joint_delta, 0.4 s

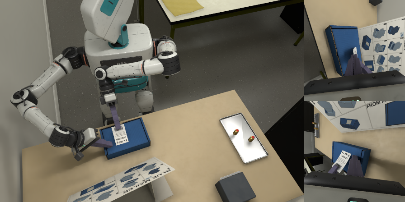R joints 88 46 -77 88 -60 79 -148, 489 -115 80, -9 62 -78, 12 -77 -63, 0. L joints 121 -6 -97 109 -102 94 32, 421 -63 116, 70 10 -71, 70 10 71, 0. Torso joints 205. Base. Camera 913 -9 1057, -54 12 -84, 19 98 2

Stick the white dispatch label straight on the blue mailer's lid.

R499498497500497500502500 L477487471508475487527500 B500500500
